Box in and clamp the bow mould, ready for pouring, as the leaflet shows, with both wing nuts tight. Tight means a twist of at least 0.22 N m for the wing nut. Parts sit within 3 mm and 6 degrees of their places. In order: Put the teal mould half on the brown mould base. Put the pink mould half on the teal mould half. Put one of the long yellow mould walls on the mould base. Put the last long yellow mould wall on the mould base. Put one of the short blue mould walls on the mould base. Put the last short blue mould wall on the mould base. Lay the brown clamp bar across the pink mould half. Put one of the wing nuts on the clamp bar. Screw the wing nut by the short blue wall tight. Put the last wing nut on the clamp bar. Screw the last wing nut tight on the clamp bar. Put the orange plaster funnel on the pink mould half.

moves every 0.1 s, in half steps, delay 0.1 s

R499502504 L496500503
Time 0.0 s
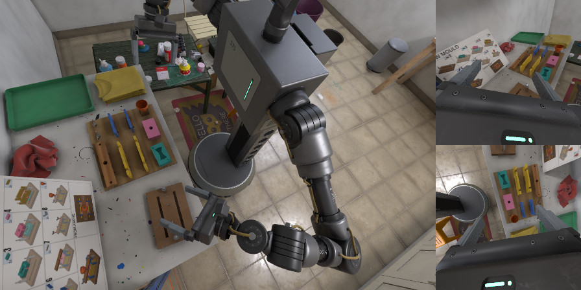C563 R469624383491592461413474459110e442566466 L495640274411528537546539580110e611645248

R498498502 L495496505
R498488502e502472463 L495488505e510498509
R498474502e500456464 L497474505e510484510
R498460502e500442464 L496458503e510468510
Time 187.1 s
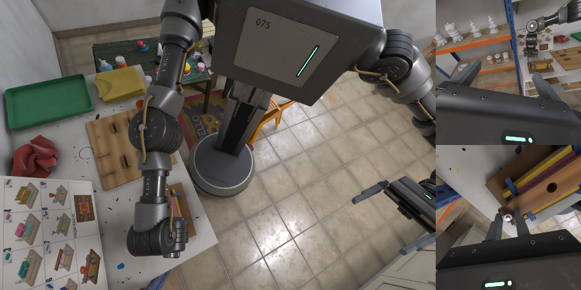C563 R495695254500600500500500600019e484606311 L607603259413528460472539588110e706610331

hold
R502498512500510500500
R502498512500546500500
R502498512500586500500
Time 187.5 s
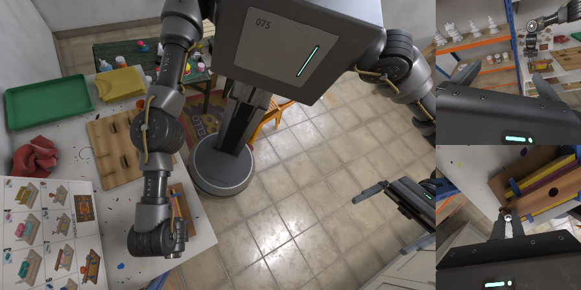C563 R495695253500600501496499600014e485606311 L607603259413528460472539588110e706610331

R502498512500608500500
R502498512500612500500
R502496510500614500500
R502496510500616500500
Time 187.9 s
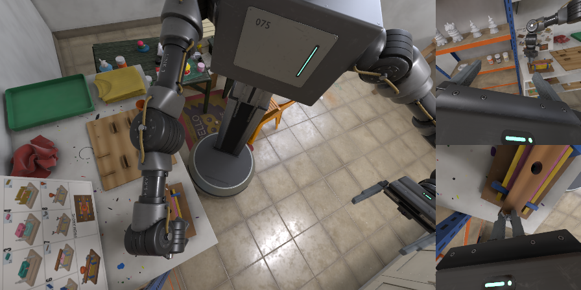C563 R495695253500600500556500583014e484607312 L607603259413528460472539588110e706610331

R502496510500614500500
R502496510498614500500
R502496510498614500500
R502496510498610500500
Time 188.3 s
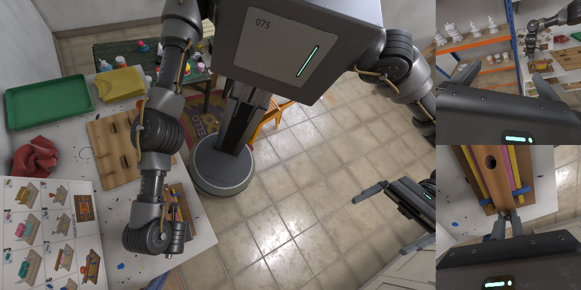C563 R495695253500600500598500520014e483609313 L607603259413528460472539588110e706610331

R502496510500588498500
R502496510500562498500
R502496510500534500500
hold
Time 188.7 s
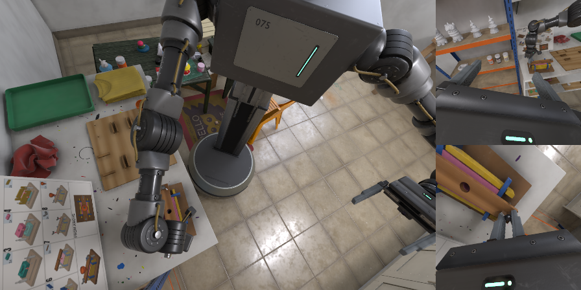C563 R495695253500600500592500461015e482611314 L607603259413528460472539588110e706610331

hold
hold
R502496510500502500526
hold
hold
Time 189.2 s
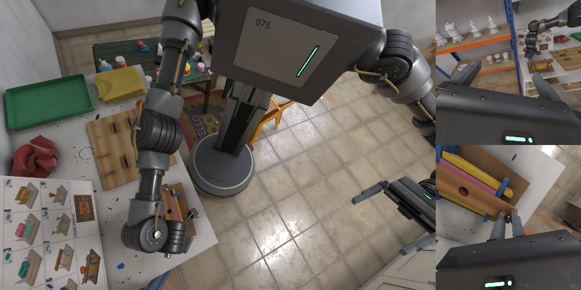C563 R495695253500600500590500456015e483611314 L607603259413528460472539588110e706610331

hold
hold
hold
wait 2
R502488510
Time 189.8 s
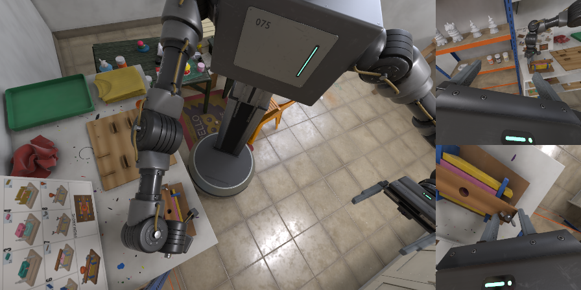C563 R495695254500600500590500455041e483611314 L607603259413528460472539588110e706610331

R502474510
R498460514498494500500e489478494
R495452517498488500500e476462490
R492462522498484500500e465448488
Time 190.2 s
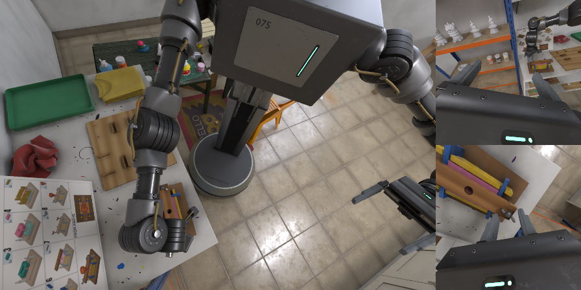C563 R495689254500600499591500458041e481610314 L607603259413528460472539588110e706610331

R490482534504484499500e467448487
R489496542506482501500e473464495
R487498541506482501500e480480499
R488496535504482501500e482488503
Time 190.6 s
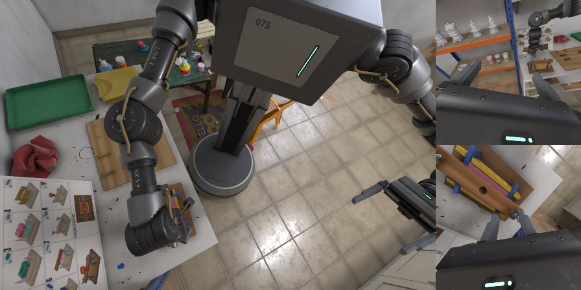C563 R493686259499600501595501468041e471603314 L607603259413528460472539588110e706610331

R489496532504482499500e484490503
R489496540504476501500e479490506
R479496565504458501500e453482512
R467500593507438503500e431468522
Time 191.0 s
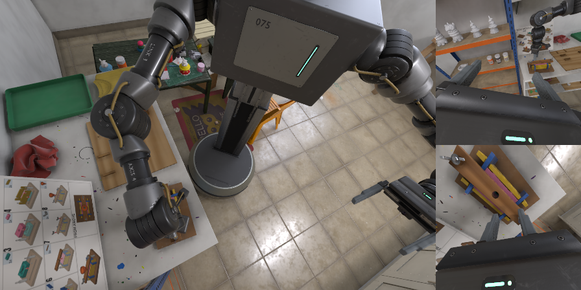C563 R490685266498600503598503483041e465601315 L607603259413528460472539588110e706610331

R458504611509428505500e425454525
R457504615511424504500e435446523
R458506613511424504500e448446519
R460506612511424504500e456444518
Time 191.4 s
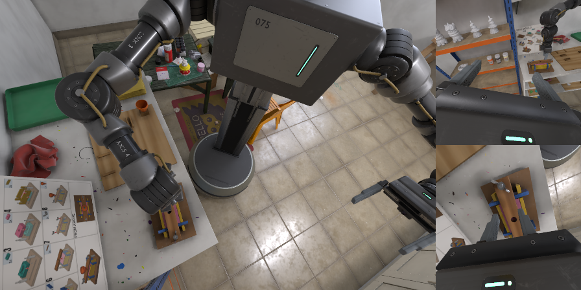C563 R482685286493600506595505531041e450593321 L607603259413528460472539588110e706610331

R460506610511426504500e459458521
R458504611511424504500e458476527
R456506611511424504500e455490534
R458506609511424504504
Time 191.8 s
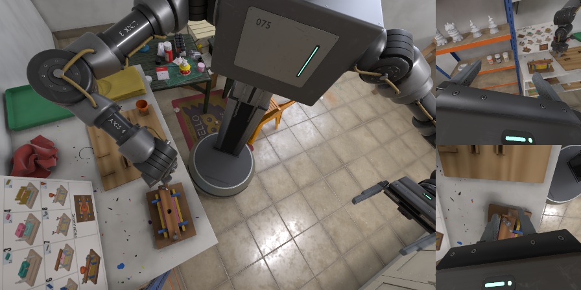C563 R474686307486599507568504574041e440585326 L607603259413528460472539588110e706610331

R458506609509426505500
R460506608507426507507
R459506606501426508500
R461506604497426509505
